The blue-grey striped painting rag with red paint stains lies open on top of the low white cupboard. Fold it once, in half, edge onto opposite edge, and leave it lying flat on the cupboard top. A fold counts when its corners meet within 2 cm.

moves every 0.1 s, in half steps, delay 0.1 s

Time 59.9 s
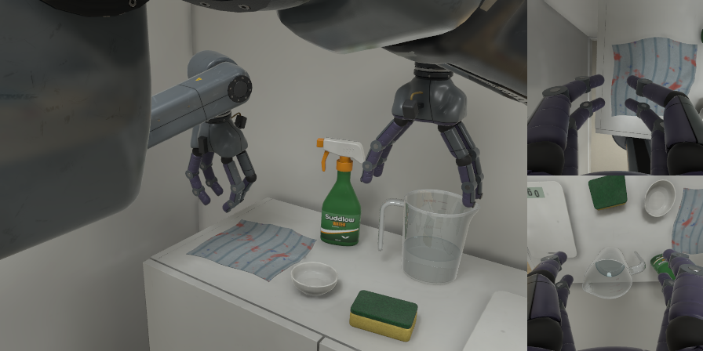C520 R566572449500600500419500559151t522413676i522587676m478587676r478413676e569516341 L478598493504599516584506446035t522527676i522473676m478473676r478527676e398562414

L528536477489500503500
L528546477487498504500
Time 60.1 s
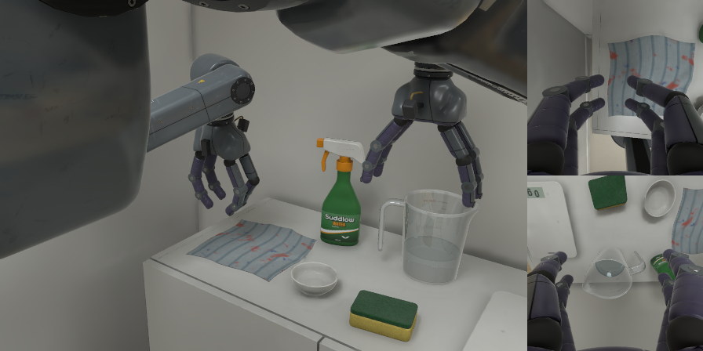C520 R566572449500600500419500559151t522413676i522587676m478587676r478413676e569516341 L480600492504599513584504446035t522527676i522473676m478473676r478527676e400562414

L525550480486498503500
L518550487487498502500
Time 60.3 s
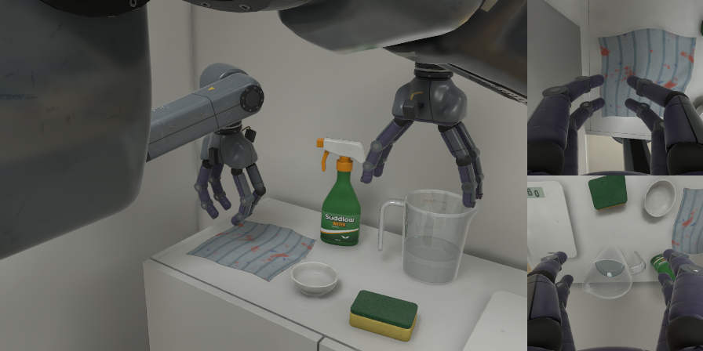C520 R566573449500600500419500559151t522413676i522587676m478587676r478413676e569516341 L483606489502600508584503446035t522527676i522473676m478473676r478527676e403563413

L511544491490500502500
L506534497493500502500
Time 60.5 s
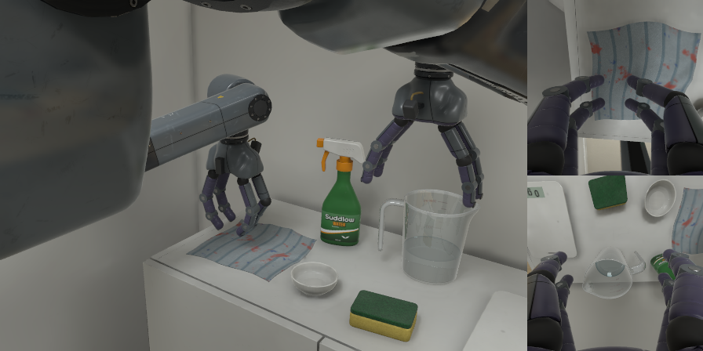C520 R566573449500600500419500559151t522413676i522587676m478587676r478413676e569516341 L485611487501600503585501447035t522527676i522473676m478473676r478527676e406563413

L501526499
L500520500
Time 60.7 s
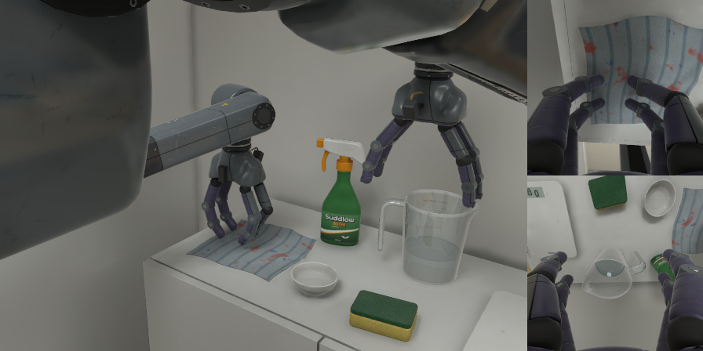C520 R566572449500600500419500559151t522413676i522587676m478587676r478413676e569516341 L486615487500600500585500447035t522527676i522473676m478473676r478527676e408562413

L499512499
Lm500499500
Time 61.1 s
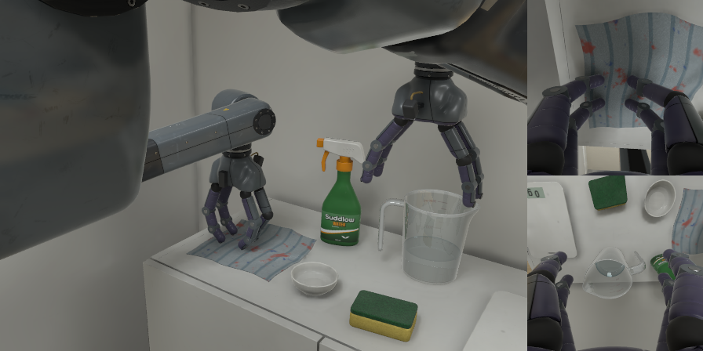C520 R566572449500600500419500559151t522413676i522587676m478587676r478413676e569516341 L486617487500600500585500447035t522527676i522473676m478473676r478527676e408562413

L497506500m500499501
L486506503500502500500i500499501r500501501
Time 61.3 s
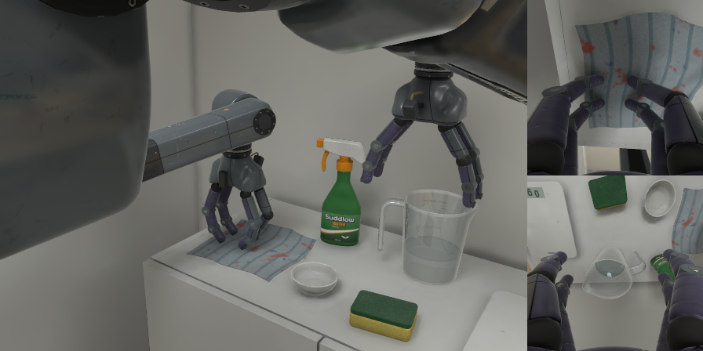C520 R566572449500600500419500559151t522413676i522587676m478587676r478413676e569516341 L486617487500600500585500447035t522527676i522473675m478473675r478527676e408563413

L472504506500506500500i500498501m500498501
L461504509500508500500
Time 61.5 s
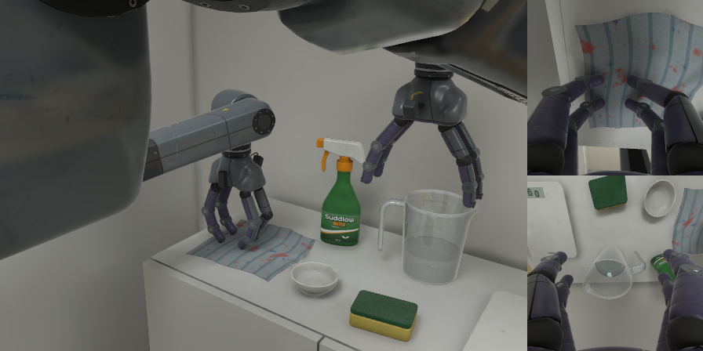C520 R566572449500600500419500559151t522413676i522587676m478587676r478413676e569516341 L485617487500600500584500446035t522527676i522473675m478474675r478527676e407563413

L456506511500508500500e463498503
L463506509500506500500
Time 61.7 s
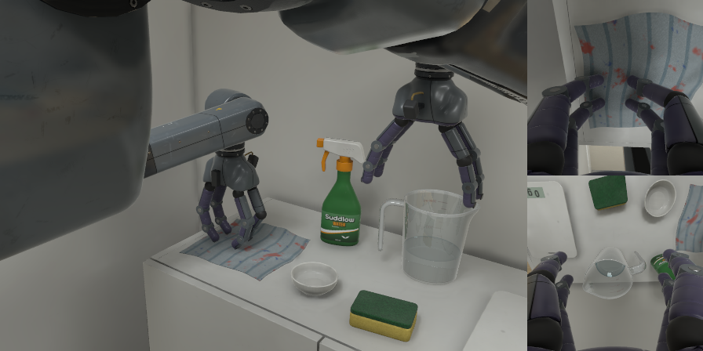C520 R566573449500600500419500559151t522413676i522587676m478587676r478413676e569516341 L482617488501600500583500444036t522527676i522473676m478473676r478528676e404563413

R500500500 L473504507499504499500
L480498509496504496500m500497501
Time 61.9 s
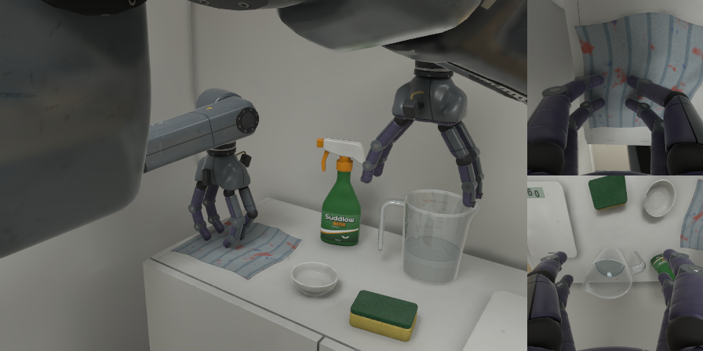C520 R565572449500600500419500559151t522413676i522587676m478587676r478413676e569516341 L477617489501600500581499442036t522527676i522473676m478473676r478528676e400562413

L480492512493502490500
L472488520487500485500
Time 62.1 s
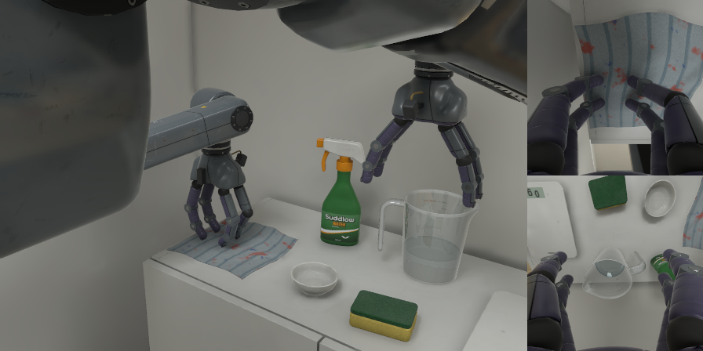C520 R566572449500600500419500559151t522413676i522587676m478587676r478413676e569516341 L476617490502600499580497441036t522527676i522472676m478473676r478528676e399562414

L464490526483500478500i500501500m500500499
L461500529480500472500m500501499
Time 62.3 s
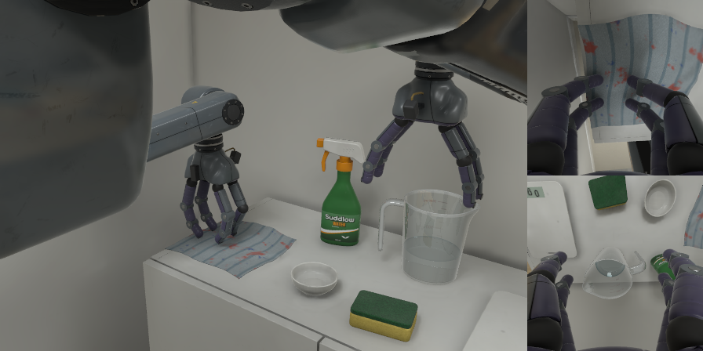C520 R566573449500600500419500559151t522413676i522587676m478587676r478413676e569516341 L473616491508600494580490441037t522527676i522472676m478471677r478528676e398562414

L464510526478500471500
L473516522477500469500m500501500
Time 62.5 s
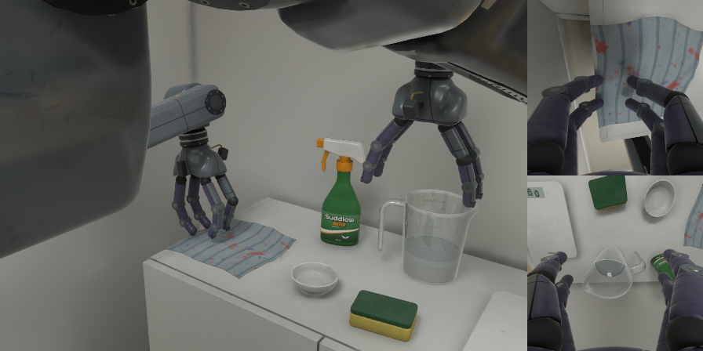C520 R566572449500600500419500559151t522413676i522587676m478587676r478413676e569516341 L469616494518598487578478442036t522527676i522472676m478471676r478528676e396562414

L482526513477500469500
L490526507478500471500i500497500
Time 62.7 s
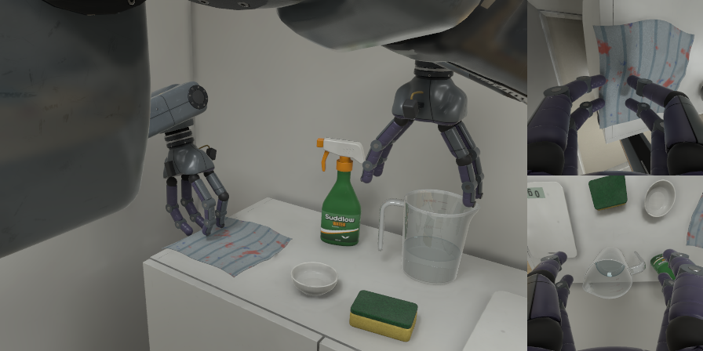C520 R566572449500600500419500559151t522413676i522587676m478587676r478413676e569516341 L466617496532592477574461445035t522527676i522473676m478472676r478528676e396561416

L496518504481500473500i500499500
L499512501483500478500
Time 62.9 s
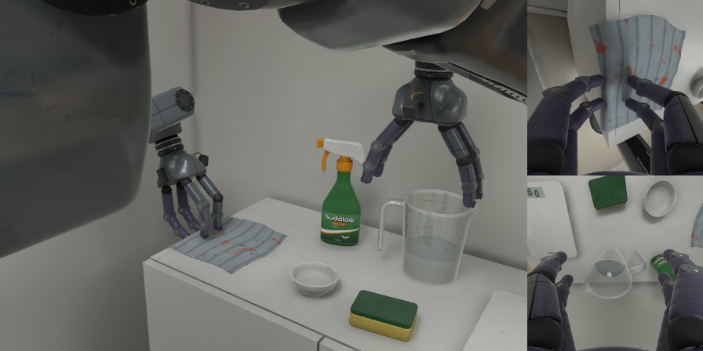C520 R566573449500600500419500559151t522413676i522587676m478587676r478413676e569516341 L466620497539587471570452448035t522527676i522473676m478472676r478528676e396560417

L500508500487500482500
hold
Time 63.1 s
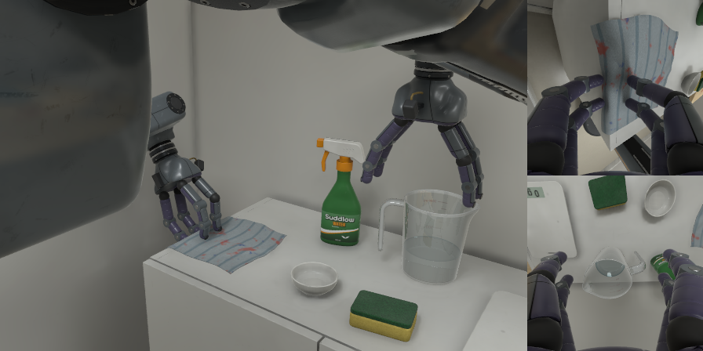C520 R566572449500600500419500559151t522413676i522587676m478587676r478413676e569516341 L466621497548580465565441452036t522527676i522472676m478472676r478528676e398559419

L501502499i500501500
L503500497500500500500
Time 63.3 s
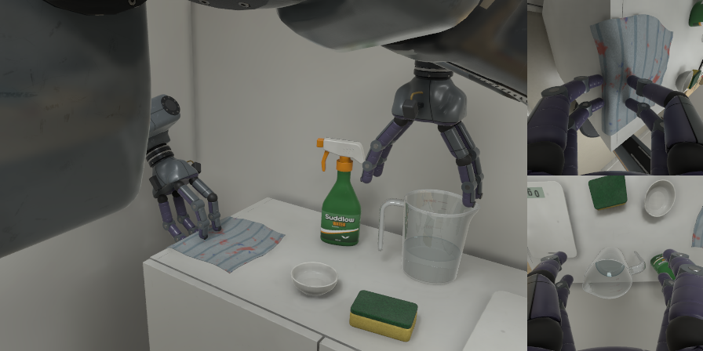C520 R566572449500600500419500559151t522413676i522587676m478587676r478413676e569516341 L465621497550579463563438453037t522527676i522471676m478472676r478528676e398559419

Lm500501500
L500500500
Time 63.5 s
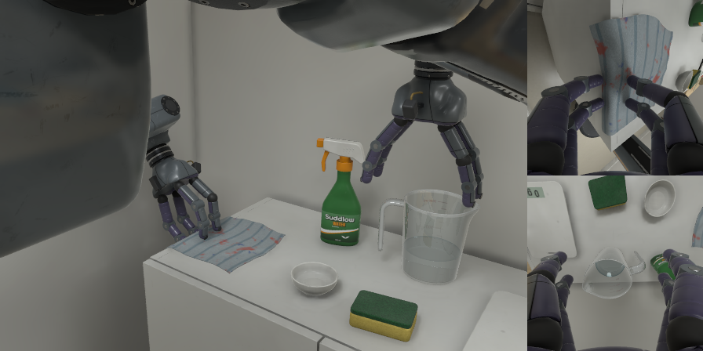C520 R566572449500600500419500559151t522413676i522587676m478587676r478413676e569516341 L465621497550579463563438453037t522527676i522471676m478471676r478528676e398559419

L493500507i500502499
L483500514m500502500
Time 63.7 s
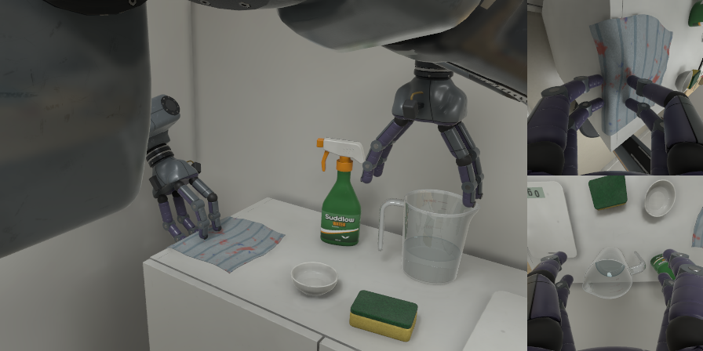C520 R566572449500600500419500559151t522413676i522587676m478587676r478413676e569516341 L465621497550579463563438453037t522527676i522471676m478472676r478528676e398559419

L478498517i500501500m500501500
L478498517
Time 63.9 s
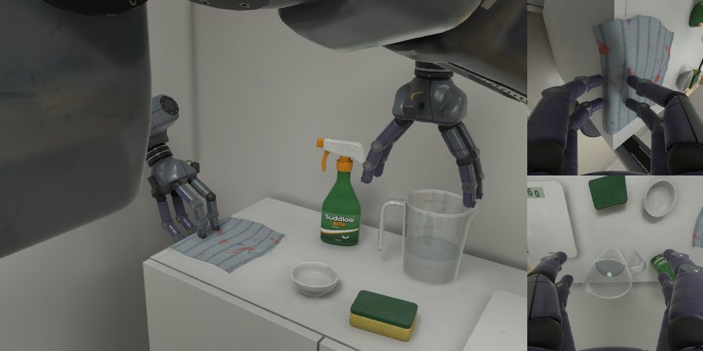C520 R566572449500600500419500559151t522413676i522587676m478587676r478413676e569516341 L464621499550578463563438453035t522527676i522473676m478473676r478528676e398558420

L485500510m500499500
hold
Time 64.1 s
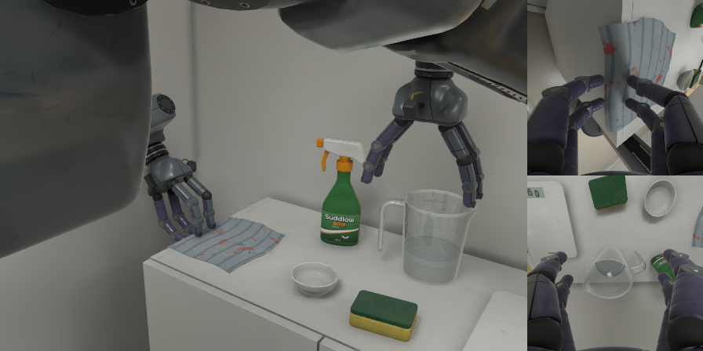C520 R566572449500600500419500559151t522413676i522587676m478587676r478413676e569516341 L461621500550578463563438453035t522527676i522473676m478473676r478528676e397558422

hold
hold
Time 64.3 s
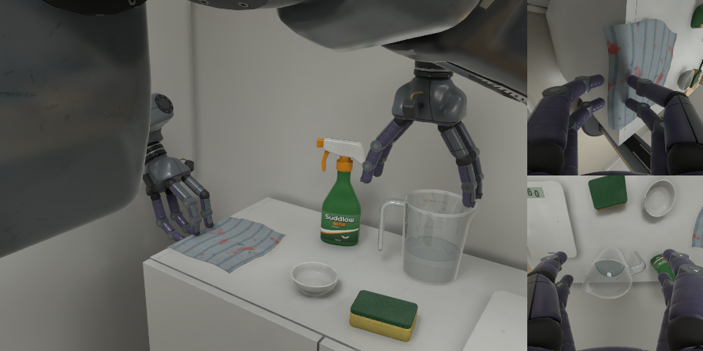C520 R566572449500600500419500559151t522413676i522587676m478587676r478413676e569516341 L461621501550578463563438453035t522527676i522473676m478473676r478528676e397557422

hold
L500504500
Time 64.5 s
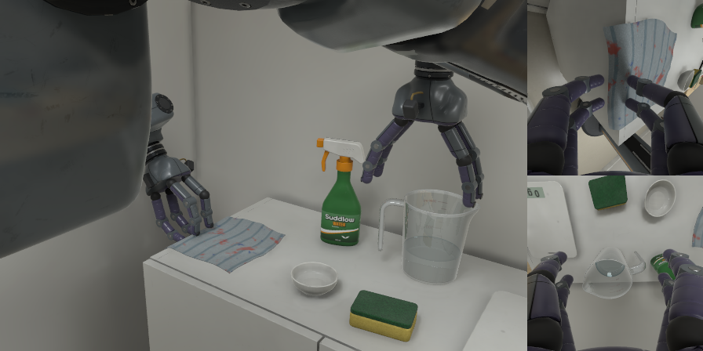C520 R566572449500600500419500559151t522413676i522587676m478587676r478413676e569516341 L461621501550579463563438453035t522527676i522473676m478472676r478528676e397557422

L501508499
L507506496
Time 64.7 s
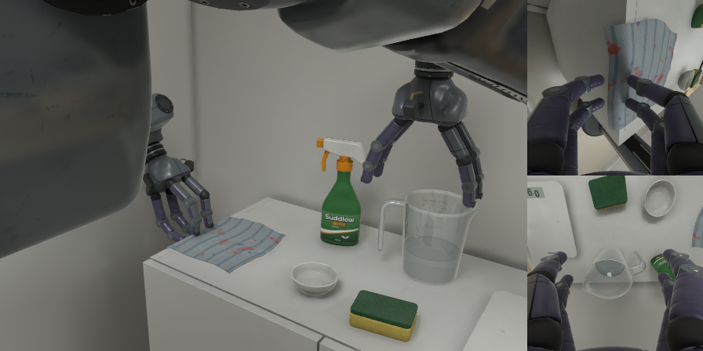C520 R566572449500600500419500559151t522413676i522587676m478587676r478413676e569516341 L461622501550579463563438453035t522527676i522473676m478472676r478528676e397557422

L511502494500502500500r500499499
L514502491
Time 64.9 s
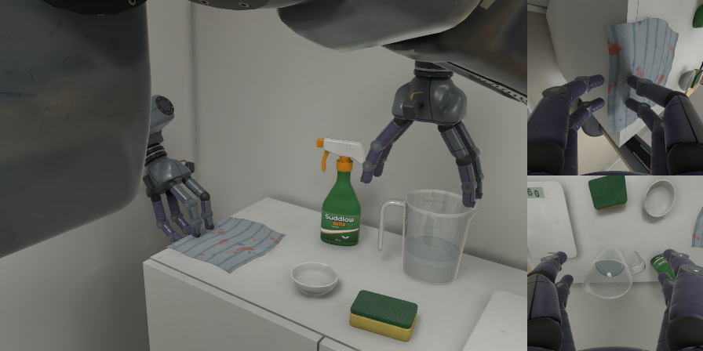C520 R566572449500600500419500559151t522413676i522587676m478587676r478413676e569516341 L461622501550578463563438453035t522527676i522473676m478472676r478528676e397557422

L514500491500502500500
L508498494
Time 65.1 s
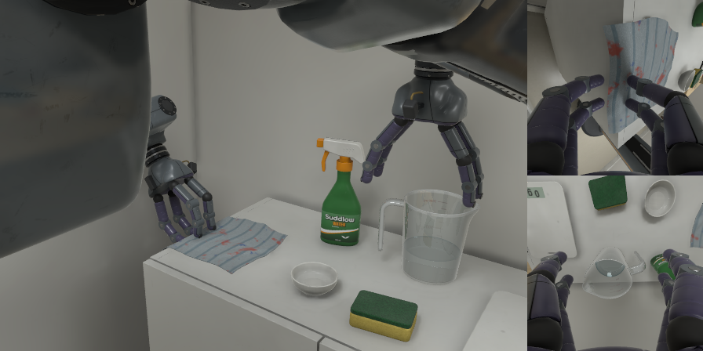C520 R566572449500600500419500559151t522413676i522587676m478587676r478413676e569516341 L463622500550578463562438453035t522527676i522473676m478472676r478528676e398557422

L501494499
L493494504500498500500
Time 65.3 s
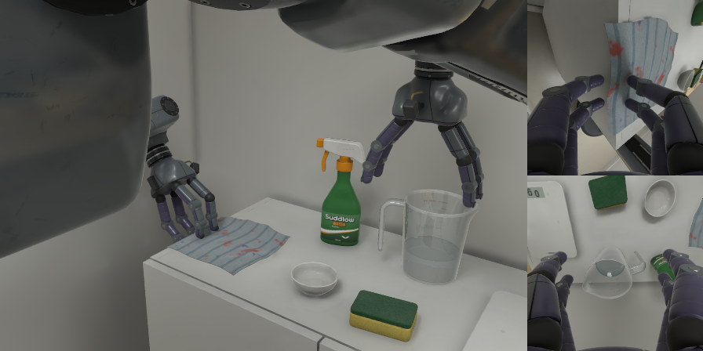C520 R566572449500600500419500559151t522413676i522587676m478587676r478413676e569516341 L464622499549578462562438452035t522527676i522473676m478472676r478528676e398558421

L487496507500496500500
hold
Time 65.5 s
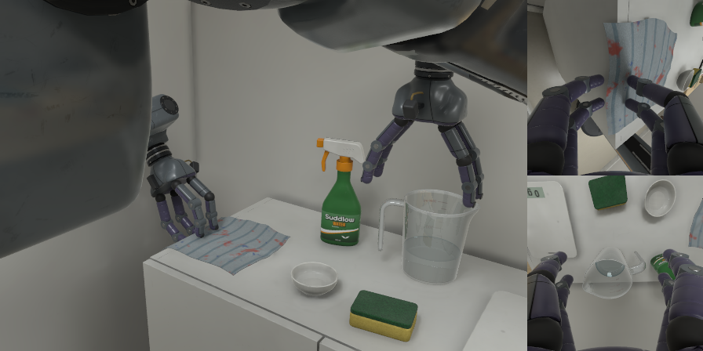C520 R566572449500600500419500559151t522413676i522587676m478587676r478413676e569516341 L463621499550578463562438453035t522527676i522473676m478472676r478528676e398558421

L496500501
hold
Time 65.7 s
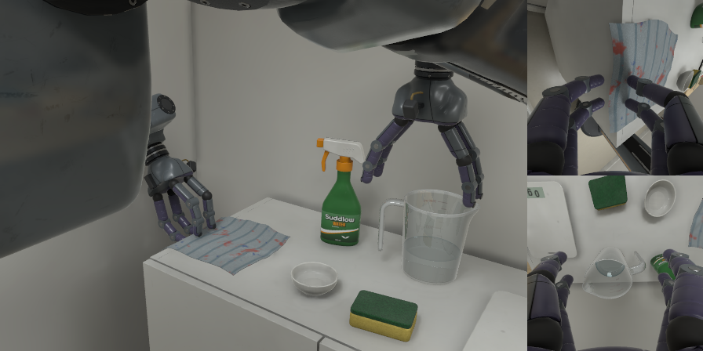C520 R566572449500600500419500559151t522413676i522587676m478587676r478413676e569516341 L462621500550578463563438453035t522527676i522473676m478472676r478528676e397558421

L500500500
Lt500497500i500504500m500504500r500497500
L503498497t500496500i500505500m500505500r500496500
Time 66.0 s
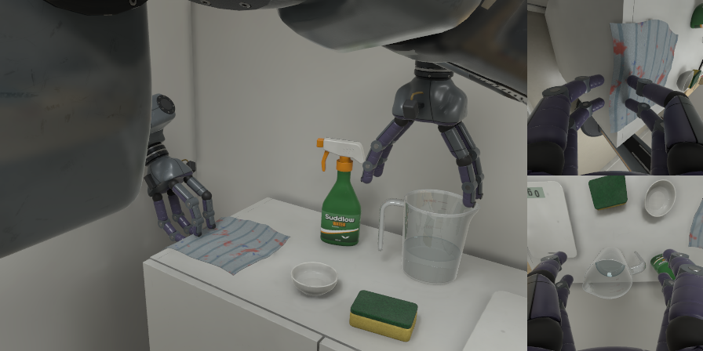C520 R566572449500600500419500559151t522413676i522587676m478587676r478413676e569516341 L462621500550578463563438453035t522527676i522473676m478472676r478528676e397558421

L504496496500498500500t500496500i500505500m500505500
L504496496t500496500i500505500m500505500r500496500
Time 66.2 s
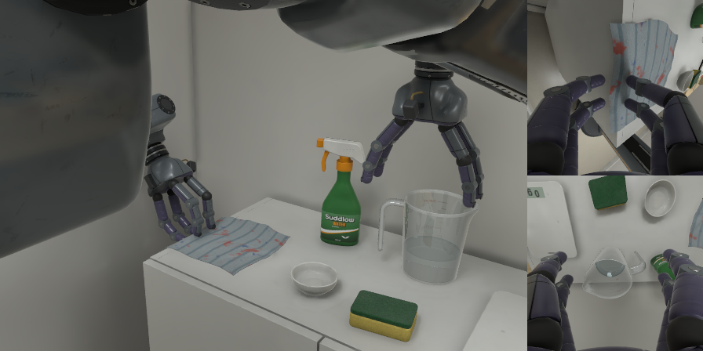C520 R566572449500600500419500559151t522413676i522587676m478587676r478413676e569516341 L462621500550578463563438453030t522525676i522475676m478475676r478526676e397558421

L503496497t500496500i500505500m500505500r500496500
L504494499t500496500i500505500m500505500r500496500
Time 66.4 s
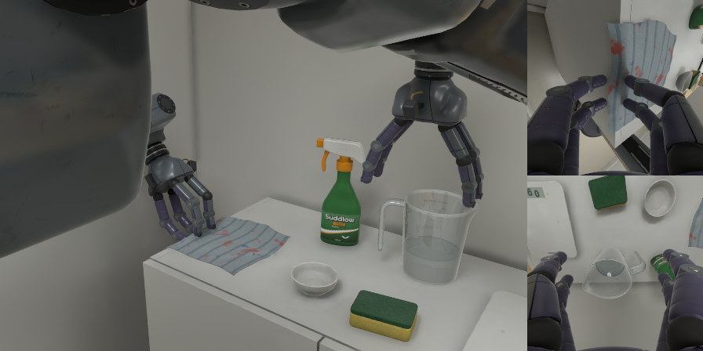C520 R566572449500600500419500559151t522413676i522587676m478587676r478413676e569516341 L463621499550578464563438454026t522523676i522478676m478477676r478524676e397558420

L504492499t500496500i500505500m500505500r500496500
L501492499t500496500i500505500m500505500r500496500
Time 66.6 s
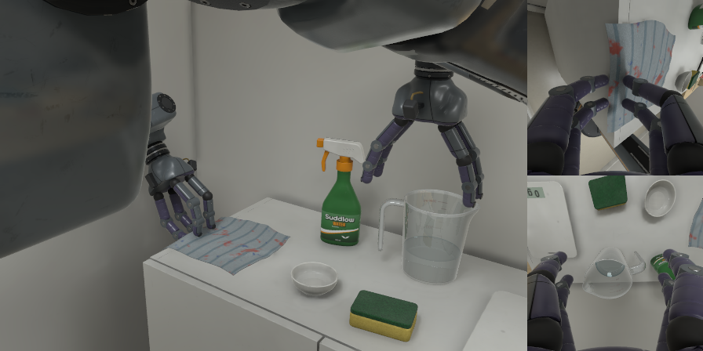C520 R566572449500600500419500559151t522413676i522587676m478587676r478413676e569516341 L463620499550578464564438454020t522520676i522481676m478480676r478521676e397558420

L499492499t500496500i500505500m500505500r500496500
L497492500t500496500i500505500m500505500r500496500
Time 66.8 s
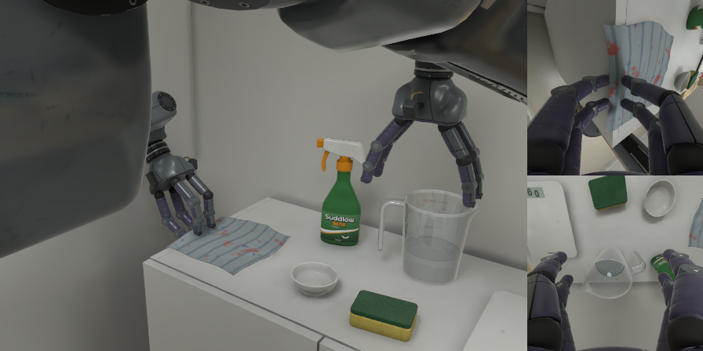C520 R566572449500600500419500559151t522413676i522587676m478587676r478413676e569516341 L463619499550578464564438454015t522518676i522484676m478483676r478519676e397558420

L499494501t500496500i500505500m500505500r500496500
L499496501t500496500i500505500m500505500r500496500
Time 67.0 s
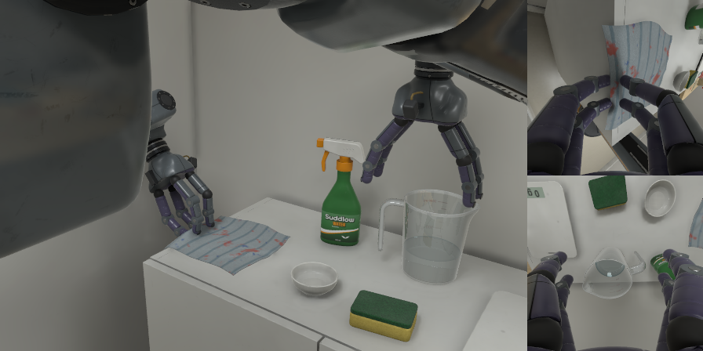C520 R566572449500600500419500559151t522413676i522587676m478587676r478413676e569516341 L463618499550578464563438454008t522515676i522487676m478487676r478516676e397558420

L499496501501500501500t500496500i500505500m500505500r500496500
L500496500509498511500t500496501i500506500m500505500r500496501
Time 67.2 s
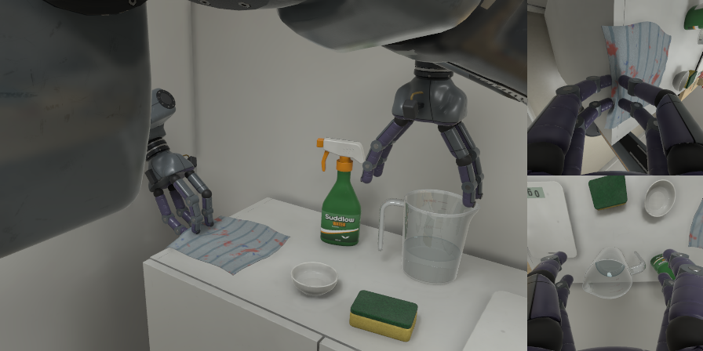C520 R566572449500600500419500559151t522413676i522587676m478587676r478413676e569516341 L463618499550579464564438454003t522512676i522490676m478489676r478514676e397558420

L504494496516498521500t500496501i500506500m500505500r500496501
L507492493520500528500t500495500i500506500m500506500r500495500
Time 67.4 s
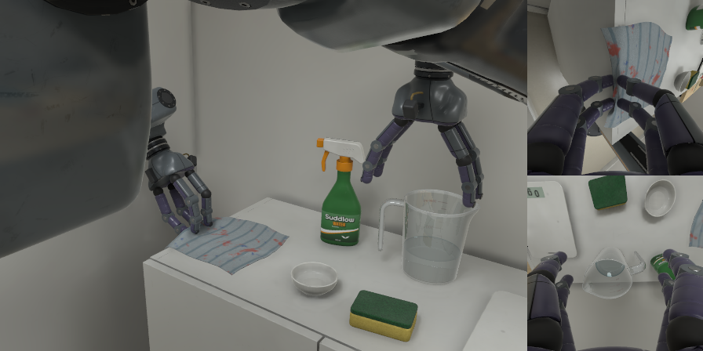C520 R566573449500600500419500559151t522413676i522587676m478587676r478413676e569516341 L463618500548581466566441453000t522511676i522492677m478491676r478512676e396559419

L510494493520502531500t500493499i500507499m500506499r500493499
L511496494523500531500t500497499i500504498r500492499e490504493
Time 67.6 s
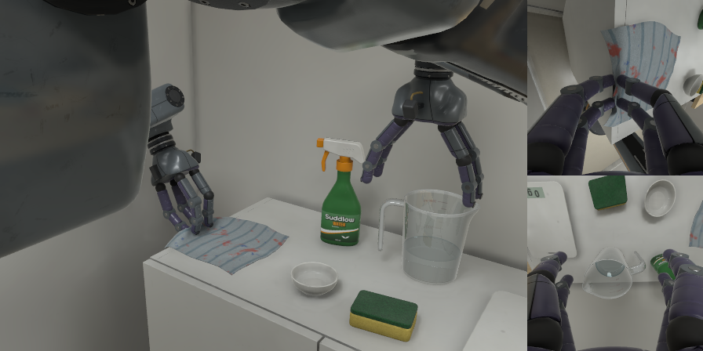C520 R566572449500600500419500559151t522413676i522587676m478587676r478413676e569516341 L463617499539588472571452449000t522511677i522492678m478492677r478512677e395560417

L511498491523500531500t500497498m500504498e490504493
L510498490523500531500t500489495i500515493m500514494r500487494
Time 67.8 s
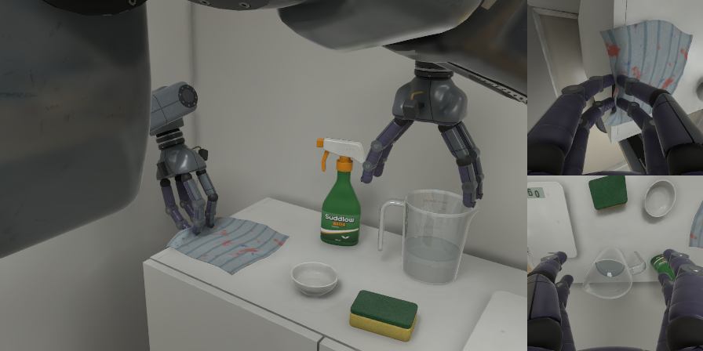C520 R566572449500600500419500559151t522413676i522587676m478587676r478413676e569516341 L464617499528594480576465445000t522510678i522492678m478492678r478511678e395560417

L513496490522500532500i500517493m500516493r500487493
L514494491522500532500t500488495i500518493m500517492r500486493
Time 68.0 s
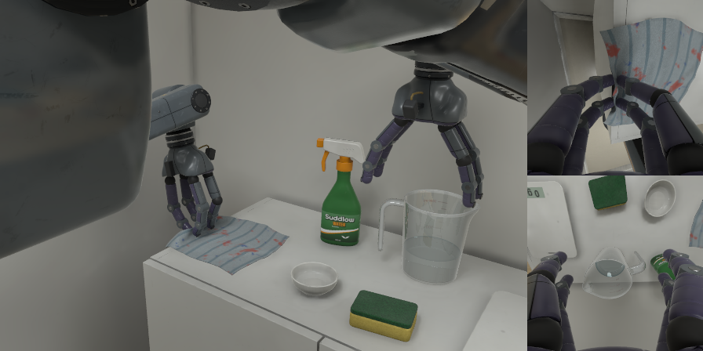C520 R566572449500600500419500559151t522413676i522587676m478587676r478413676e569516341 L465617498514599490580483443000t522510677i522492678m478491678r478510678e394561416

L515492490523500531500t500487495i500519492m500518492r500485493
L515492490523500531500
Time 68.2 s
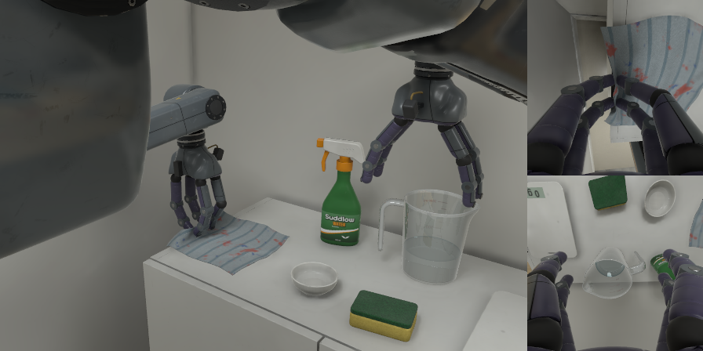C520 R566572449500600500419500559151t522413676i522587676m478587676r478413676e569516341 L465616498505600496581494442000t522510677i522492678m478492678r478511677e395561416

L514492488523500531500i500520491m500519491r500483492
L518490487523500531500t500486494i500521490m500520491r500482492
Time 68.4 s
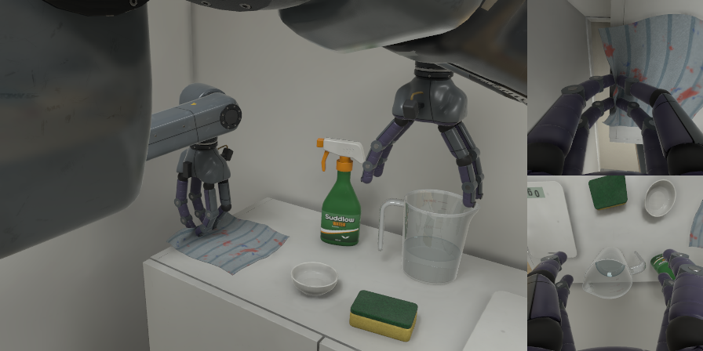C520 R566572449500600500419500559151t522413676i522587676m478587676r478413676e569516341 L467615497493600505581509442000t522510677i522492678m478492678r478511677e396561416

L521490484522500532500t500485493i500522489m500521490r500481491
L524488484522500532500t500484493i500523489m500523489r500480491
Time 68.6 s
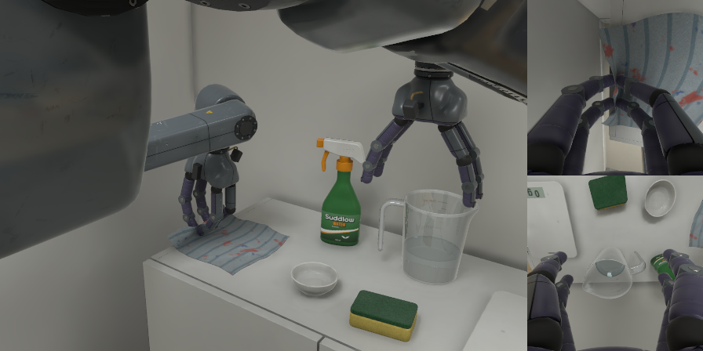C520 R566572449500600500419500559151t522413676i522587676m478587676r478413676e569516341 L468614496482597514579523443000t522509677i522492678m478492678r478510677e399561417

L525486483522500529500t500483492i500525488m500524488r500479490
L517492486513500518500i500526487m500525487r500478489
